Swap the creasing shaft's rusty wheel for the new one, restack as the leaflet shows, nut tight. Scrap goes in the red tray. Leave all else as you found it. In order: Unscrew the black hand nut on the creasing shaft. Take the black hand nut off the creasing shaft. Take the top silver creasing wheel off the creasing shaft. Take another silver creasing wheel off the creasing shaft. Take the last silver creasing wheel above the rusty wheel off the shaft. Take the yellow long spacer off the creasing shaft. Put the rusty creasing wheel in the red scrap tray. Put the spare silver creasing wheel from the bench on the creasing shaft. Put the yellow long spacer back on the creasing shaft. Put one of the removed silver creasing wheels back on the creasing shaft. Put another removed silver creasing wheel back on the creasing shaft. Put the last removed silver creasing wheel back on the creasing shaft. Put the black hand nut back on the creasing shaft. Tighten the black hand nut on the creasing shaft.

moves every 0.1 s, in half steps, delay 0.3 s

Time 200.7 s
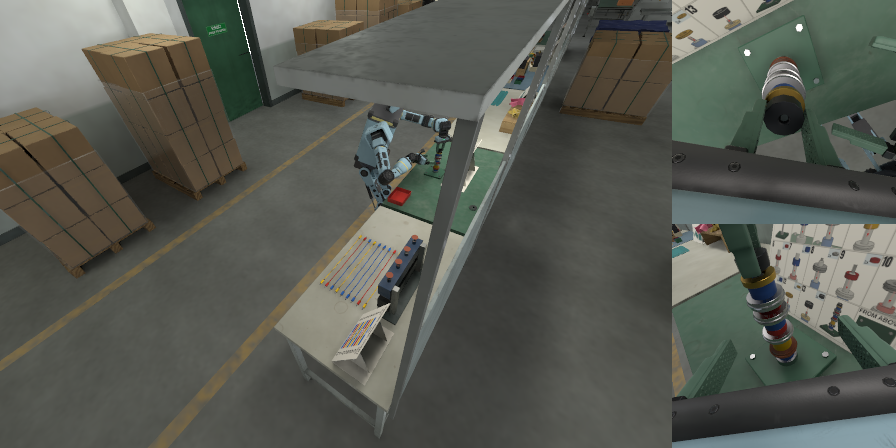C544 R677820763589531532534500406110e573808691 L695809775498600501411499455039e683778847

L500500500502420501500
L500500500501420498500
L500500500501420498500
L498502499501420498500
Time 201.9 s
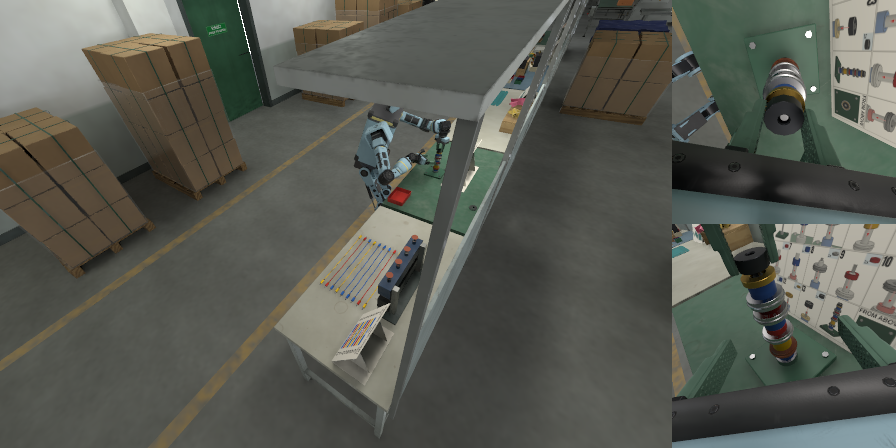C544 R677820763589531532534500406110e573808691 L694809775499600500563501423038e680785844

hold
hold
L500500500500500500500
hold
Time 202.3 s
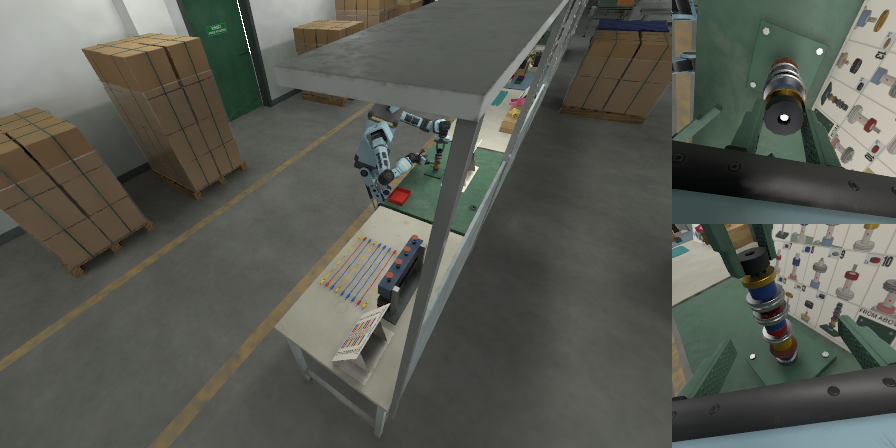C544 R677820763589531532534500406110e573808691 L694809775500600500587500450038e680785844

L500498500
Le506488506
hold
L500496500
Le505490504
hold
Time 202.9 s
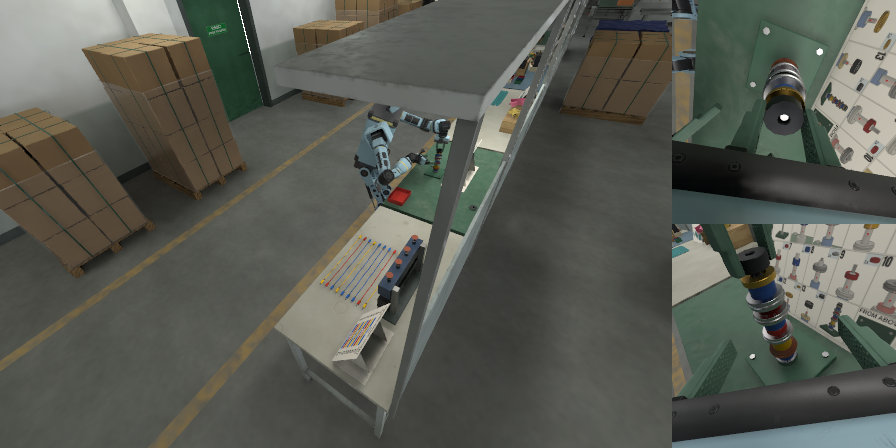C544 R677820763589531532534500406110e573808691 L694809775500600500587500450038e681783845

L500496500
Le503488503
L500496500
L500496500
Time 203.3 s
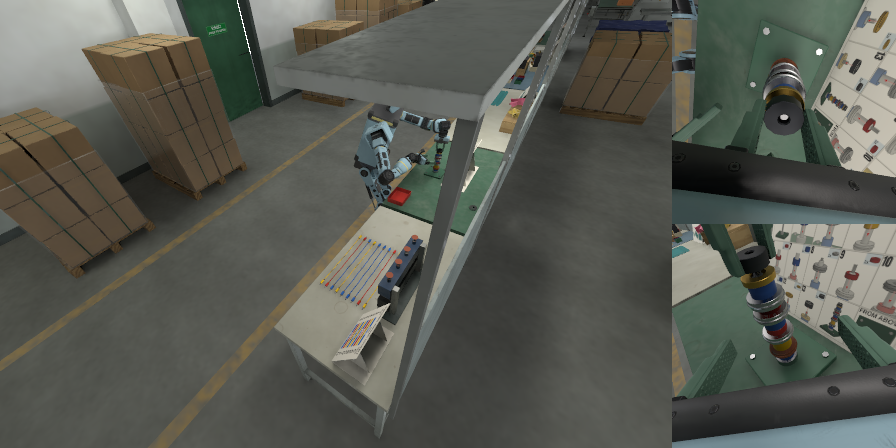C544 R677820763589531532534500406110e573808691 L694809775500600500587500450038e682782846

Le505490504
hold
hold
hold
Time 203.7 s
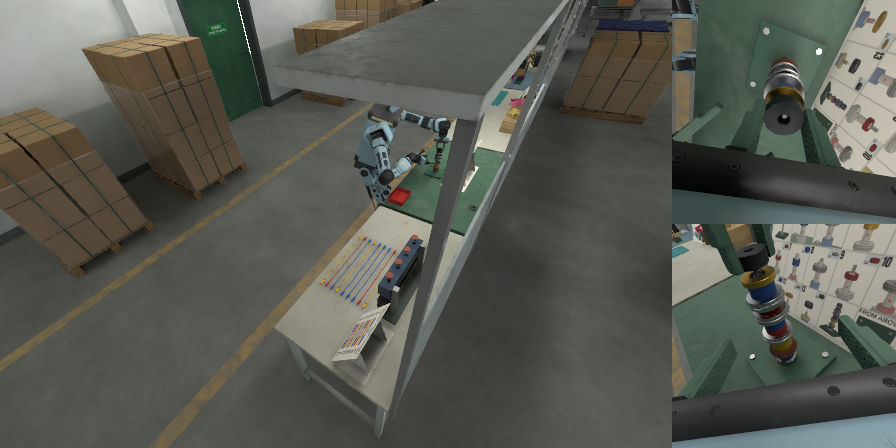C544 R677821763589531532534500406110e573808691 L694808775500600500587500450038e683780846

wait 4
L500502500
hold
L500504500
hold
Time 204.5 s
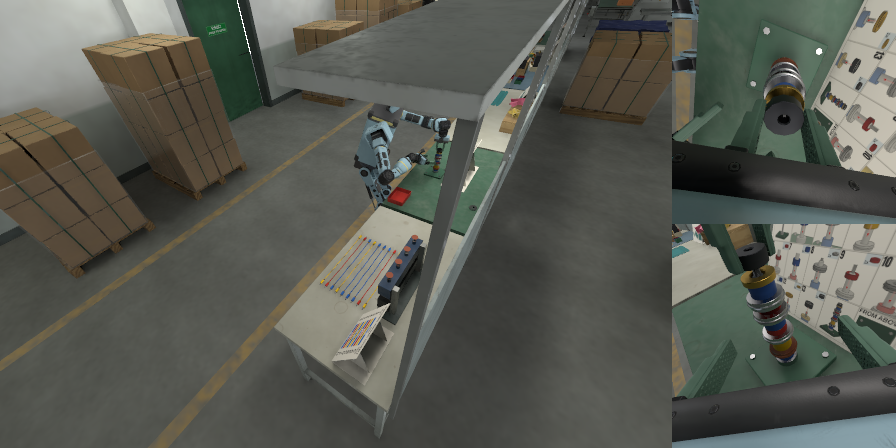C544 R677820763589531532534500406110e573808691 L694808775500600500587500450038e683779847

L500502500
L500502500
hold
hold
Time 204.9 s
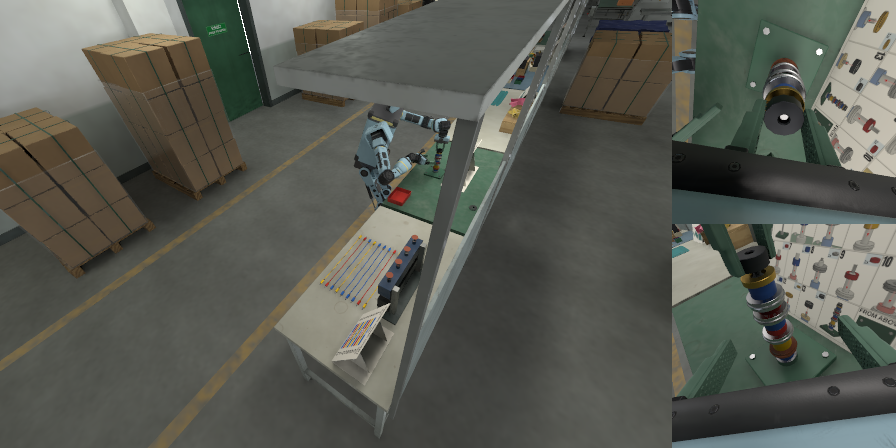C544 R677820763589531532534500406110e573808691 L694809775500600500587500450038e683780847

L500500500500500500520
hold
hold
hold
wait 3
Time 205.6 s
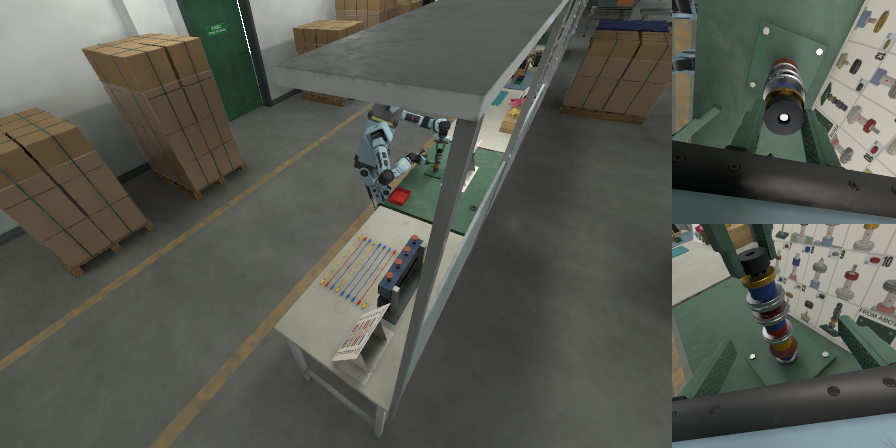C544 R677820763589531532534500406110e573808691 L694809775500600500587500450038e683780847

hold
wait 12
L500500500500514500500
L500500500500538500500
L500500500500556500500
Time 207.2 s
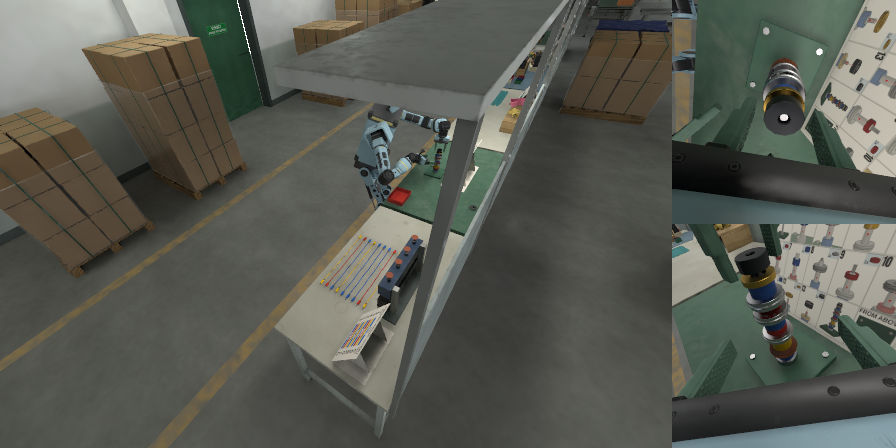C544 R677820763589531532534500406110e573808691 L694809775500600500587500450058e683780847

L500500500499562502500
L500500500499562502500
L500500500500562500500
L500500500500562500500
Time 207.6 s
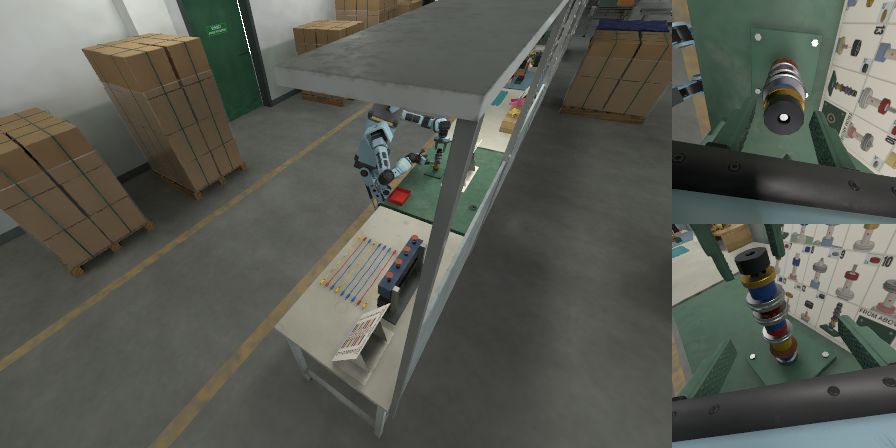C544 R677820763589531532534500406110e573808691 L694809775499600500564500423058e683779847

L500500500499562502500
L500500500499562502500
L500500500500562500500
L499500502500562500500
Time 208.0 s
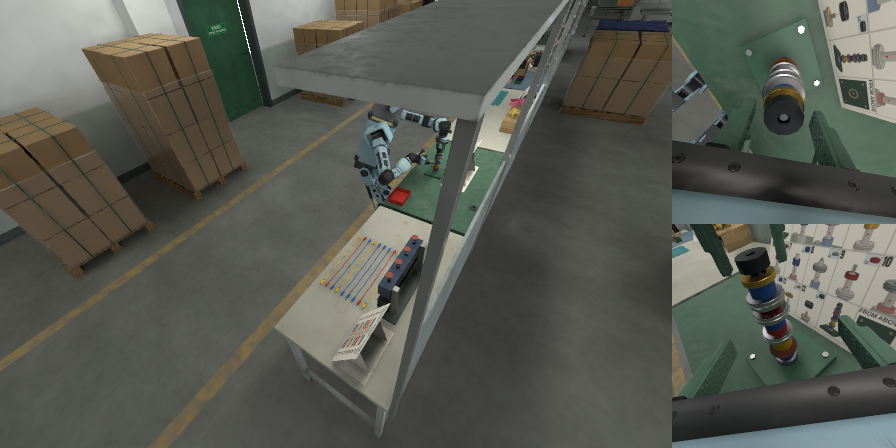C544 R677820763589531532534500406110e573808691 L694809775498600500523500403058e684778848

L499500502499562502500
L500500500499562502500
L500500500500562500500
L498500499500562500500
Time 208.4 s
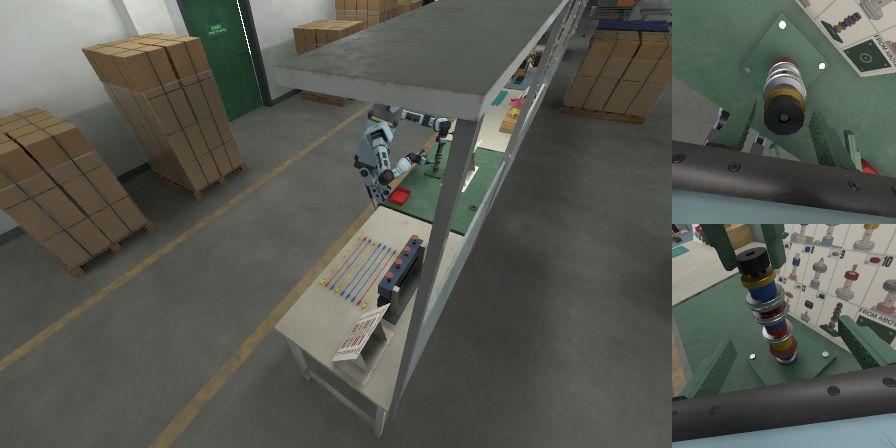C544 R677820763589531532534500406110e573808691 L694809775498600500476500403058e684776848

L498500499498562499500
L500500500497562501500
L502500501499562502500
L502500501500562500500
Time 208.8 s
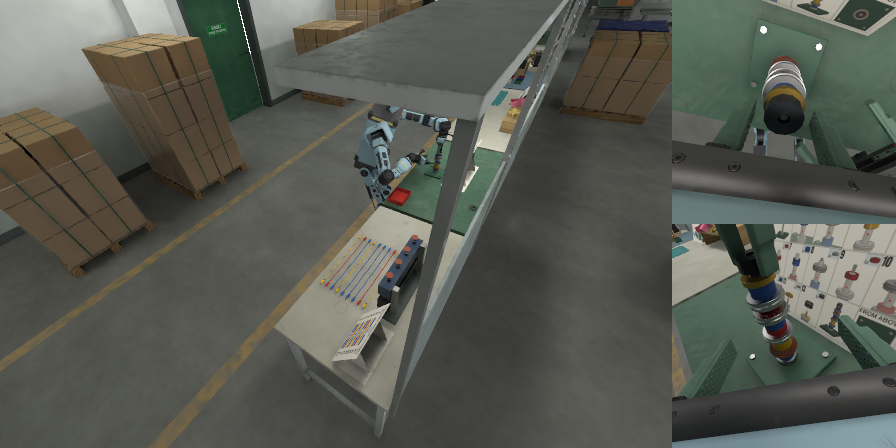C544 R677820763589531532534500406110e573808691 L694809775498600501435499424058e684775848

L500500500500562500500
L500500500500562500500
L500500500500562500500
L500500500500564500500
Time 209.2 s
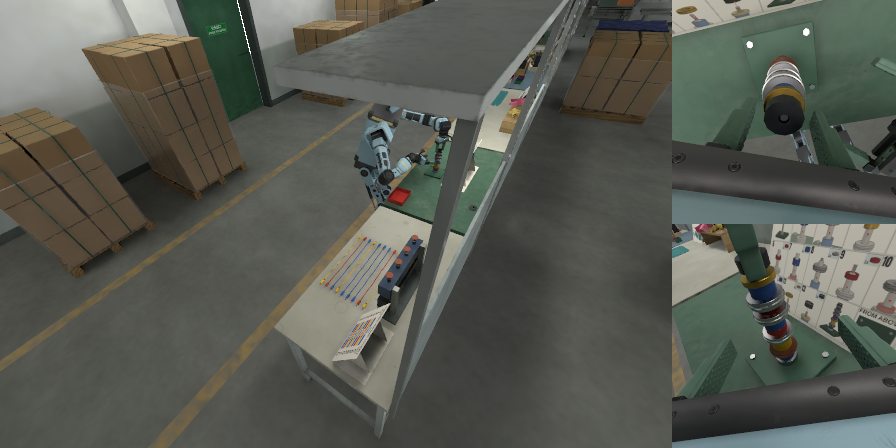C544 R677820763589531532534500406110e573808691 L694809775498600501408499461058e685774848

L500500500499562502500
L500500500499562502500
L500500500500562500500
L500498500500562500500
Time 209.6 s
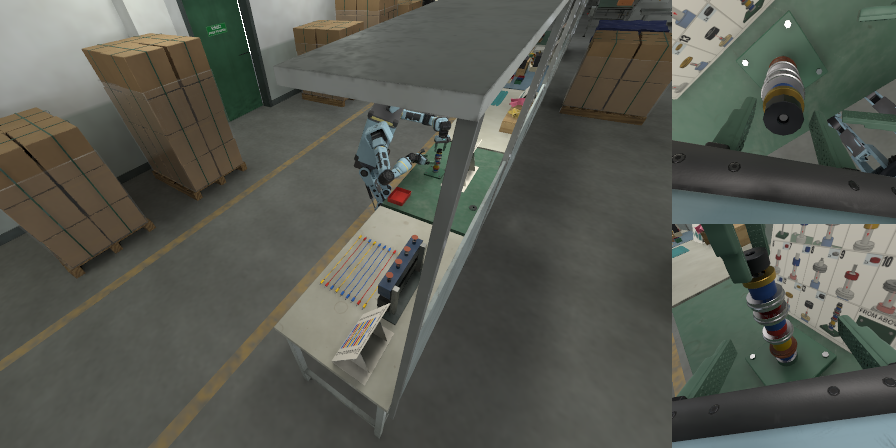C544 R677820763589531532534500406110e573808691 L694809775498600502400498506058e685773848

L500498500500548500500
L500500500500524500500
hold
hold
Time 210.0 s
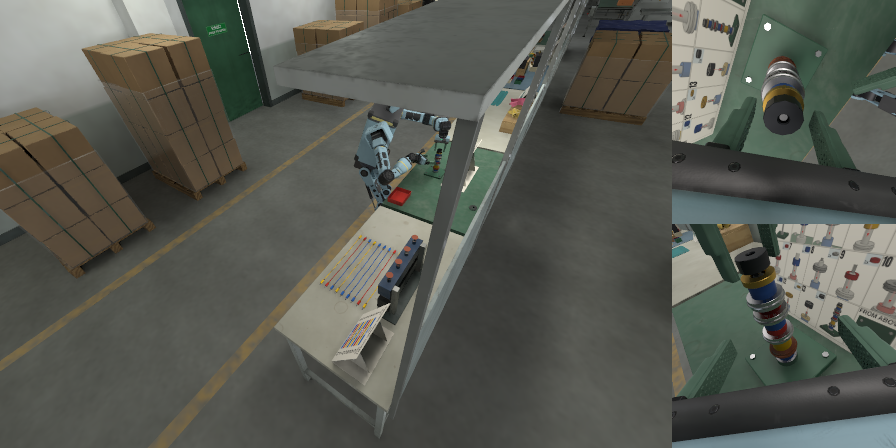C544 R677820763589531532534500406110e573808691 L695809775499600503412498547058e685772848

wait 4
L500500500500500500497
hold
hold
L500500500500500500497
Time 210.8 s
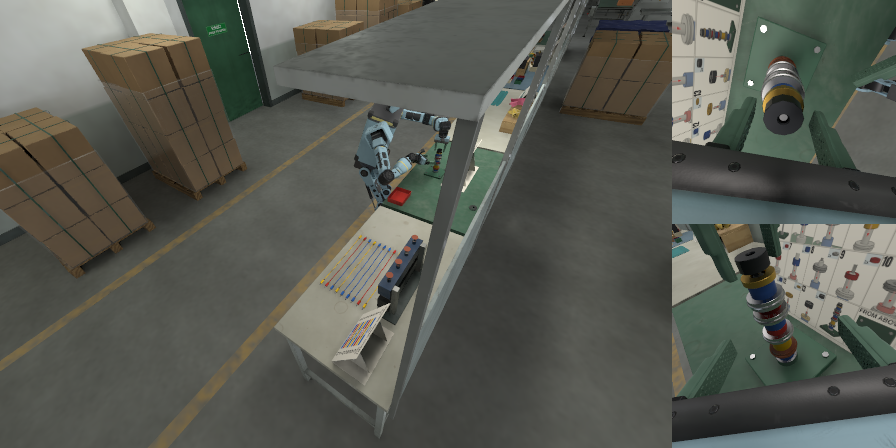C544 R677820763589531532534500406110e573808691 L695809775499600503413498550058e685772848

hold
L500500500500500500497
hold
L500500500500500500497
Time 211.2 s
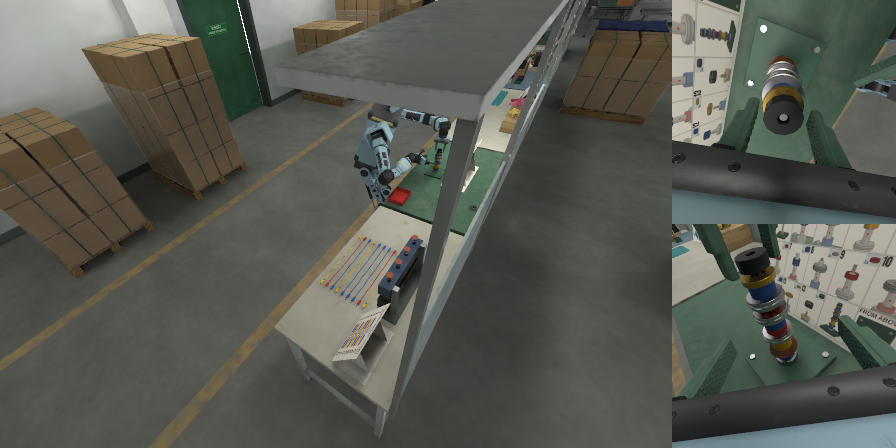C544 R677820763589531532534500406110e573808691 L695809775499600503413498550052e685772848

hold
L500500500500500500497
hold
L500500500500500500497
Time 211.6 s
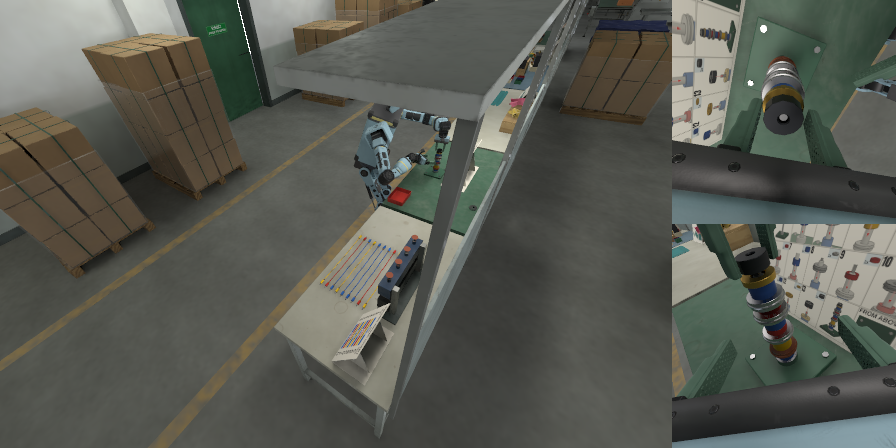C544 R677820763589531532534500406110e573808691 L695809775499600503413498550046e685772848

hold
L500500500500500500497
hold
L499500502500500500497
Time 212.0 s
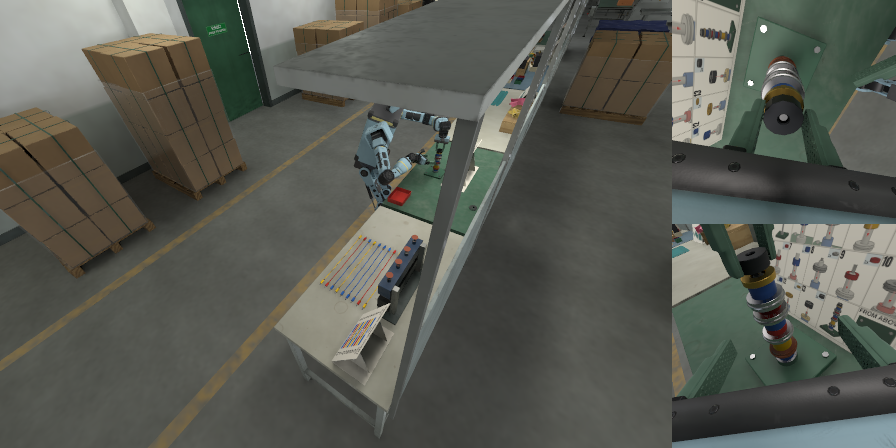C544 R677820763589531532534500406110e573808691 L695809775499600503413498550040e685772848

hold
hold
L500500500
hold
hold
hold
L500500500500500500497
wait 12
L500500500500482500500
L500500500500450500500
L500500500500428500500
